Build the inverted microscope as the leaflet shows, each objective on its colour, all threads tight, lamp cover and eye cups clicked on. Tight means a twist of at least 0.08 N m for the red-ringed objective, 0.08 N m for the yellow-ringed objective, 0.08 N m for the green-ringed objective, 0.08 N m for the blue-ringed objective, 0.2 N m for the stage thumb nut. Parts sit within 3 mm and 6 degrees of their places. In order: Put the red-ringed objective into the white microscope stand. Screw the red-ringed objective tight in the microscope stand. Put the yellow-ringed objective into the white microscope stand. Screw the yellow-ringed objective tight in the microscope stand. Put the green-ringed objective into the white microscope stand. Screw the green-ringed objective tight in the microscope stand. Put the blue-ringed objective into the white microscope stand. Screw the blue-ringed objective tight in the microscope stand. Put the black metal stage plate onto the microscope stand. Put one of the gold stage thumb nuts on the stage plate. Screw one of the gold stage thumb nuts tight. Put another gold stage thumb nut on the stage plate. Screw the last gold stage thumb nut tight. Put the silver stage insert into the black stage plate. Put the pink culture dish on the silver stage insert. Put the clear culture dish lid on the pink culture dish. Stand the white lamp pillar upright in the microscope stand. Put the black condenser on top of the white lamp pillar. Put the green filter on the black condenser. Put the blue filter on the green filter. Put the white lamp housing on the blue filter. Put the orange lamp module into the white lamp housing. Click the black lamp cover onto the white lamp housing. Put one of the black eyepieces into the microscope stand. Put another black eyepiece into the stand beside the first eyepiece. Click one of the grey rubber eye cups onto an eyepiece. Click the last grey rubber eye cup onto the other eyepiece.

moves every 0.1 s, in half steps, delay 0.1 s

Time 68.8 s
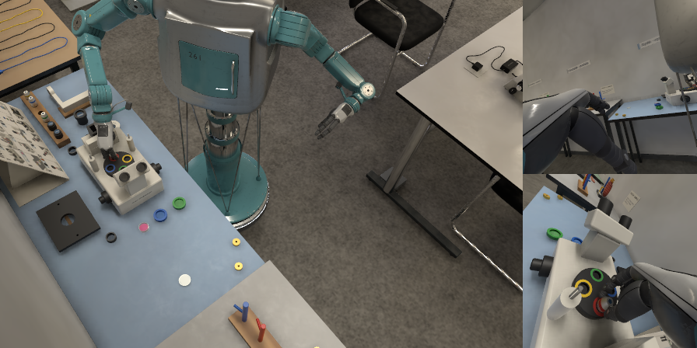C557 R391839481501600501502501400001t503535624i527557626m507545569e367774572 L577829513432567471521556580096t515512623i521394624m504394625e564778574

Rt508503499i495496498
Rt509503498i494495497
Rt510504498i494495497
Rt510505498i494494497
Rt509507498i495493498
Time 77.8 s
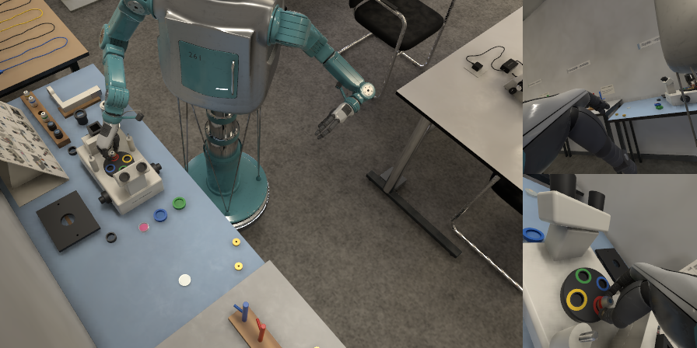C557 R390839481500600500452500412008t513530624i515562625m506545563e385789575 L577829513432567471521556580096t515512623i521394624m504394625e564778574

Rt498500500i501500500
Rt498499500i501501500
Rt498499499i501502500
Rt500499499i501502500
Rt500498500i501502500
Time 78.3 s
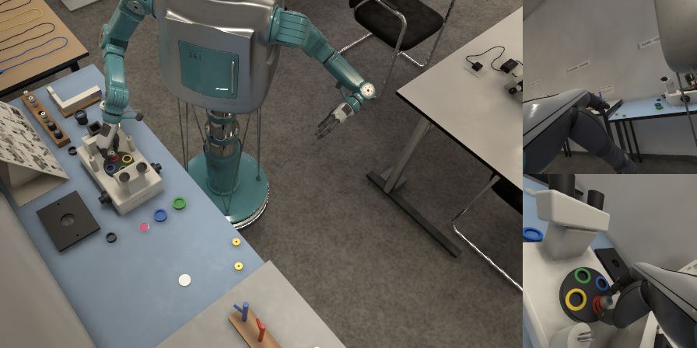C557 R390839481500600500452500412012t511528624i517564625m506545563e385789574 L577829513432567471521556580096t515512623i521394624m504394625e564778574

Rt502494500i500505500m500499504
Rt503495501i499505501m500498507
Rt503497501m500499509
Ri499502500
Rm500501504
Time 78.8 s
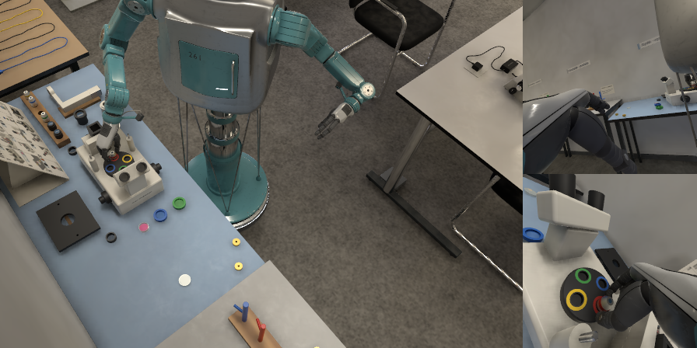C557 R390839481500600500452500412019t514522624i516570626m506543571e385789574 L577829513432567471521556580096t515512623i521394624m504394625e564778574

Ri499501500m500500502
Rm500500502
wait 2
R500486500
R500472500
R500462500500502500500
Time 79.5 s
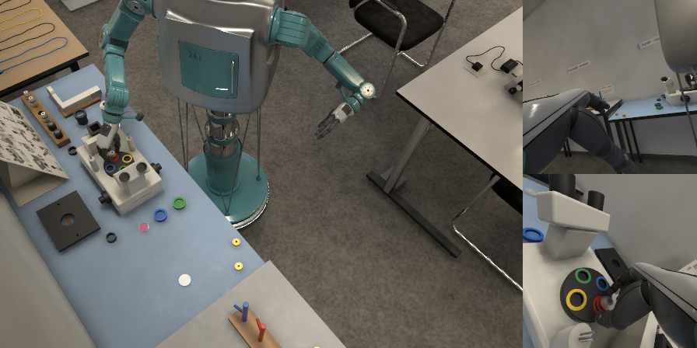C557 R390837481500600500452500412020t515523625i515572626m506543574e384789574 L577829513432567471521556580096t515512623i521394624m504394625e564778574

R497460501
R489450509500508500500
R475440519500514500500
R452440534500518500500
R433446549502522501500
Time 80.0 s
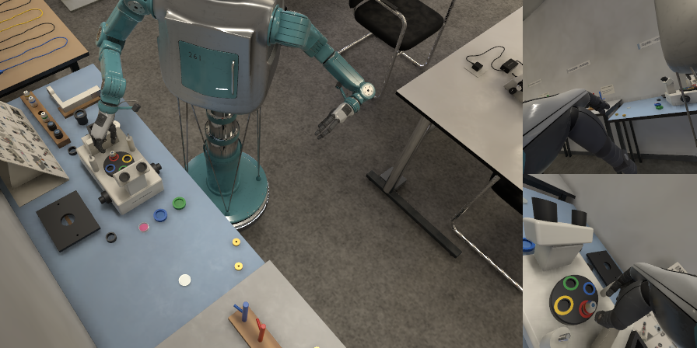C557 R386824484500600499446500416019t515523625i515572626m506543574e381786577 L577829513432567471521556580096t515512623i521394624m504394625e564778574

R421456558502524501500
R416468560500526500500
R414480561500528500500
R413490563500528500500
R415498564502530501500
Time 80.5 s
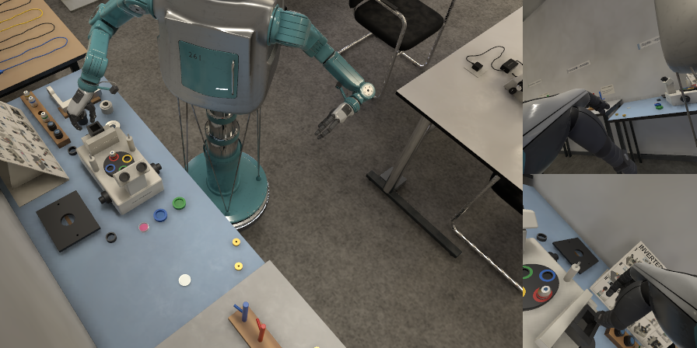C557 R365815500501600499428500431019t515523625i515572626m506543574e378776591 L577829513432567471521556580096t515512623i521394624m504394625e564778574

R415504564502530501500
R415508564502530501500e517486536
R416512566501530503500e517488531
R417516564499530502500e517494525
R417520564499530502500e516498516
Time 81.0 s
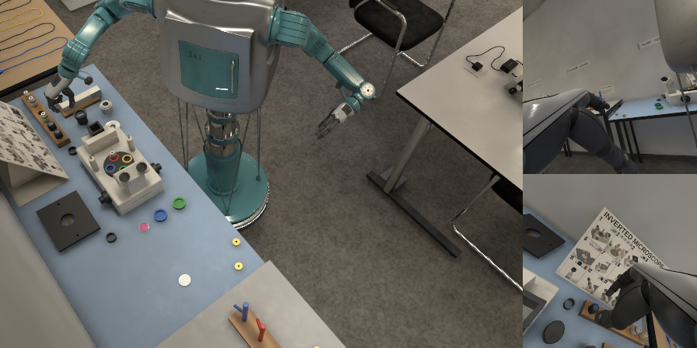C557 R342816517501600500412500453019t515523625i515572626m506543574e383773600 L577830513432567471521556580096t515512623i521394624m504394625e564778575

R417524564502530501500
R417526564502530501500
R417530564499530502500
R419532563499528502500
R421534564499526502500e492502491
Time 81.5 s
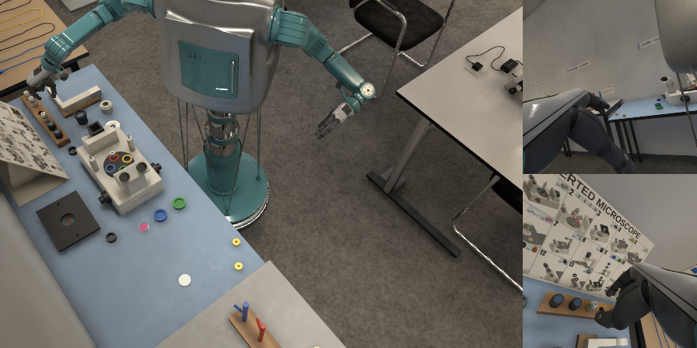C557 R320823535501600500402501479019t515523625i515572626m506543574e385774601 L577829513432567471521556580096t515512623i521394624m504394625e564778574

R423536565501526503500e487500489
R423538565502526501500
R426538563500522500500
R427534560499516502500
R431530553501510503500
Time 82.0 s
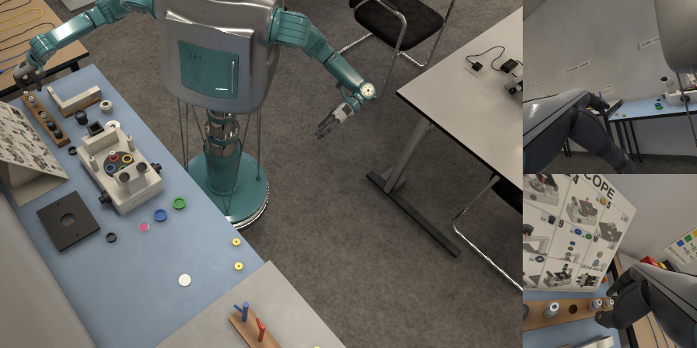C557 R300833552501600499400501501019t515523625i515572626m506543574e380774597 L577829513432567471521556580096t515512623i521394624m504394625e564778575

R445528544501506503500
R459524533
R478514516
R492504504
hold
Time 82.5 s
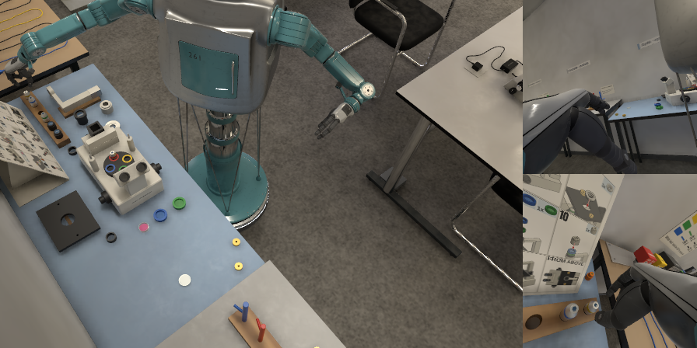C557 R289839561500600499400500505019t515523625i515572626m506543574e376773593 L577829513432567471521556580096t515512623i521394624m504394625e564778575

R500500500
hold
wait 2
R494520500t501496500i500504500
R489540501
R491546501t500496500
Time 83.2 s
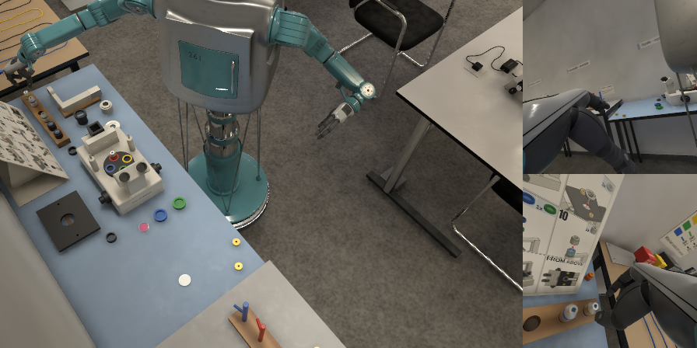C557 R288840561500600500400500505020t515522625i515572626m506543574e376774592 L577829513432567471521556580096t515512623i521394624m504394625e564778575

R496540501
R497532501
R500528500
R500522500
R500518500
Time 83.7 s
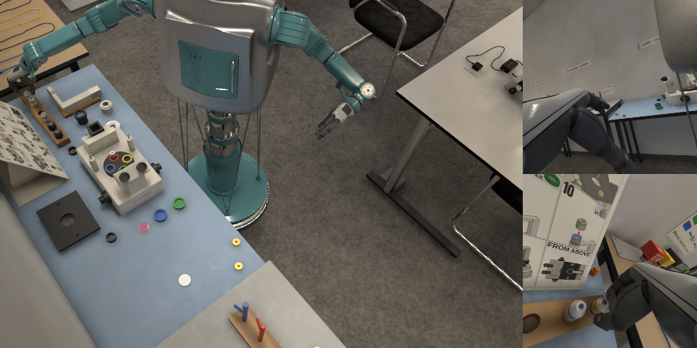C557 R287850561500600500400500505026t515518625i515575626m506543574e375776586 L577829513432567471521556580096t515512623i521394624m504394625e564778575

R499510502
hold
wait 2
Rt500507500i500493500
hold
hold
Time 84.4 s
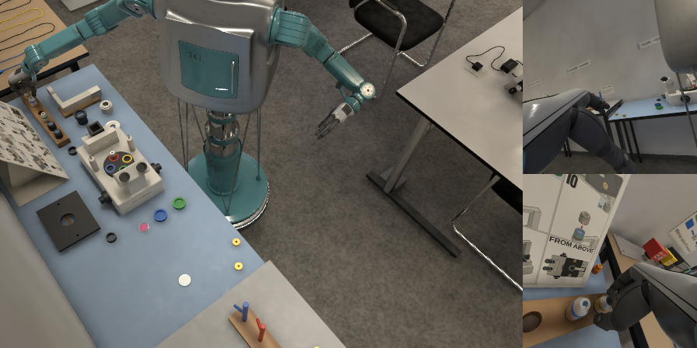C557 R287853561500600500400500505022t515521625i515573626m506543574e374777585 L577829513432567471521556580096t515512623i521394624m504394625e564778575

Rt500506500i500493500
Rt500505500i500493500
Rt500505500i500493500
Rt500500499i500493500
Rt500504499i500494499
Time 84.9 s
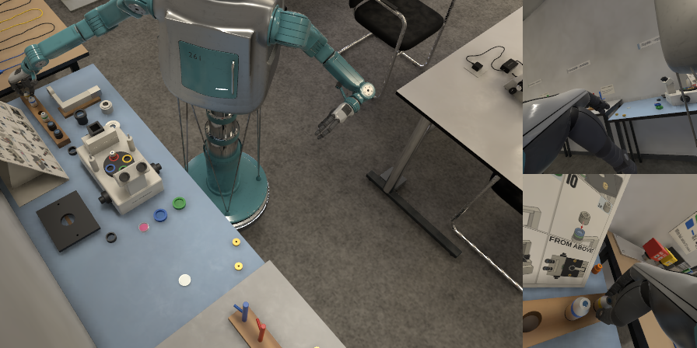C557 R287853561500600500400500505011t515528625i515564626m506543574e374777585 L577829513432567471521556580096t515512623i521394624m504394625e564778575

R500500500501500498500t501510497i502489496m500500498
Rt502517495i503485494m500500497
Rt502518495
Rt501518495i502485495m500500497
Rm500500497
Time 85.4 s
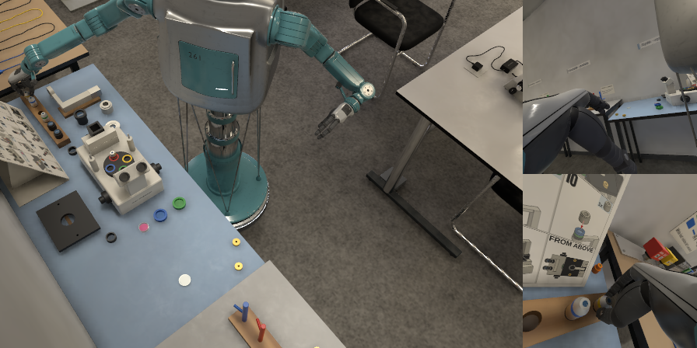C557 R287853561501600500400501505009t515529624i516562626m506544572e374777584 L577829513432567471521556580096t515512623i521394624m504394625e564778575

Rm500500497
Rm500500497
R500496500
R500482500m500500497
R498466499
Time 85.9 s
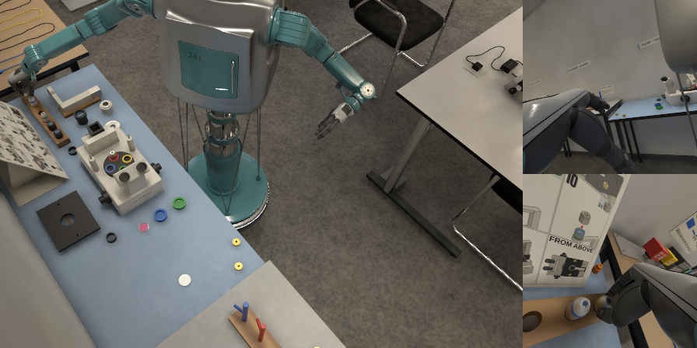C557 R287852561501600500400501505009t515529624i515562626m506544568e374777585 L577829513432567471521556580096t515512623i521394624m504394625e564778575

R498448495m500500497
R496432486500498500500e494474530
R503420467500494500500e493472527
R516416446500490500500t502516495m500501498e495476521
R534424431500486500500e498482518
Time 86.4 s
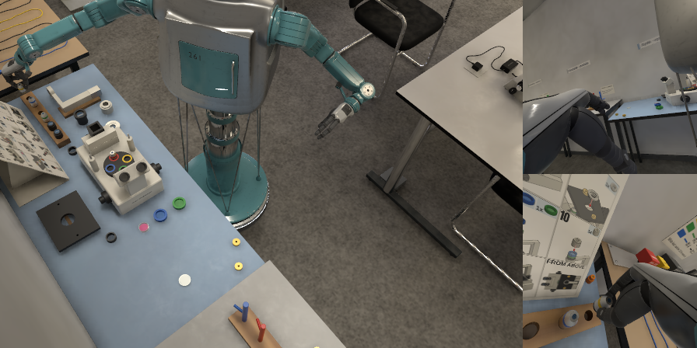C557 R287838558500600500400500503009t515529624i515562626m507544564e374772591 L577829513432567471521556580096t515512623i521394624m504394625e564778575

R547436425500484500500
R556448422501482498500
R565454421501480498500
R571460423498478499500
R576464425498478499500
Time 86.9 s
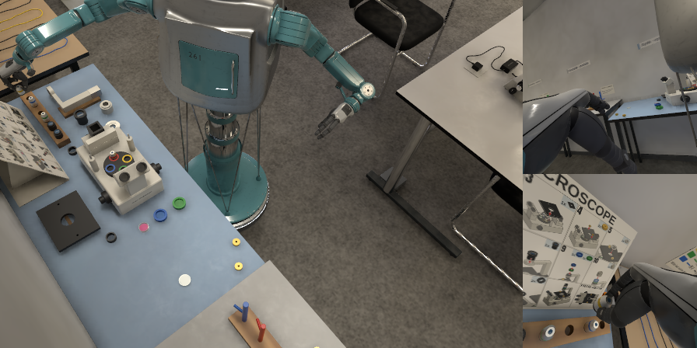C557 R301820536500600500401500486009t515529624i515562626m507545563e374770595 L577829513432567471521556580096t515512623i521394624m504394625e564778574

R582470429501478498500e497498501
R583474429501478498500e492496497
R583478429499476497500e492498491
R583478429499476497500e489500483
R585482432498476499500e487500481
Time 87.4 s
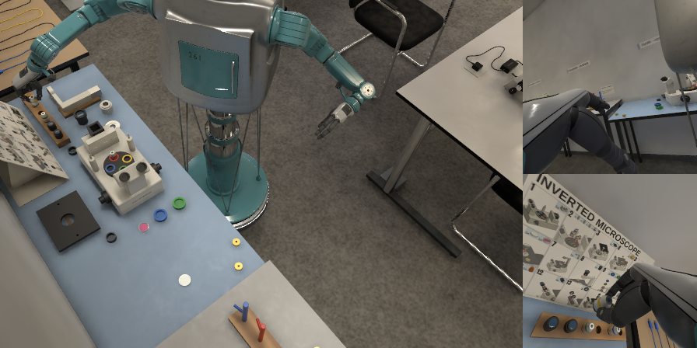C557 R323813517500600500406500466009t515529624i515562626m507545563e373770593 L577829513432567471521556580096t515512623i521394624m504394625e564778575

R587486437500476500500
R586488439501476498500
R586490439501476498500
R590494440499476497500
R592496443498476499500e485508459
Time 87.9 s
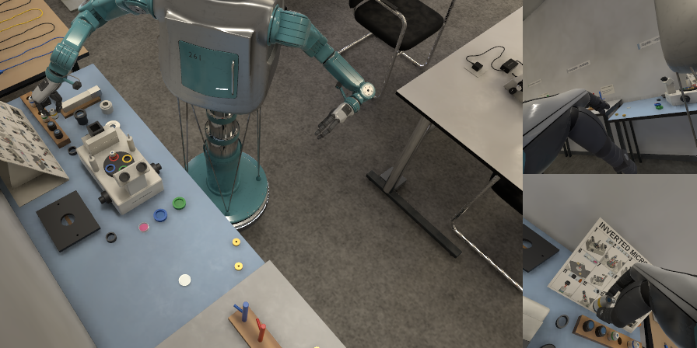C557 R346809500500600500416500446009t515529624i515562626m507545563e369771585 L577829513432567471521556580096t515512623i521394624m504394625e564778574

R595498446498476499500e488512454
R597500446501478498500e493520445
R597506446501478498500
R595510450500478500500
R598516455498478499500
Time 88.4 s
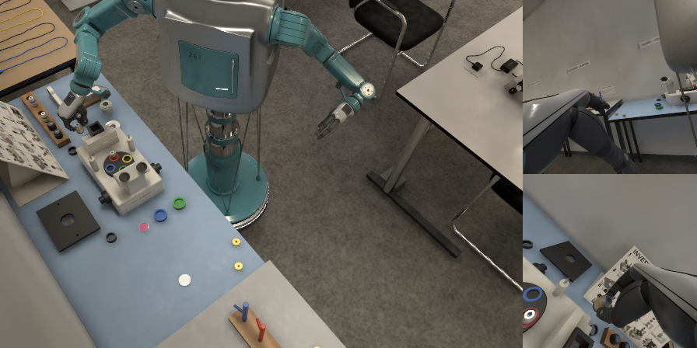C557 R371810486500600501429500430009t515529624i515562626m507545563e369777570 L577829513432567471521556580096t515512623i521394624m504394625e564778574

R598524460499480497500
R596538467499480497500
R590550478501480498500
R576566494500484500500
R556576509498488499500
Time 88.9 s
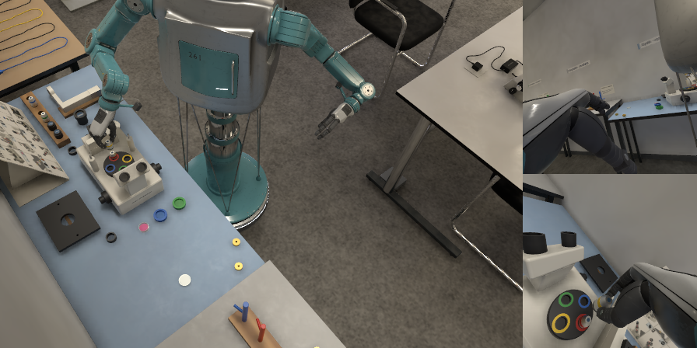C557 R396820477500600501443501418009t515529624i515562626m507545563e380788562 L577829513432567471521556580096t515512623i521394624m504394625e564778574

R531570515e514508526
R510554514
R502530507
hold
R500500500
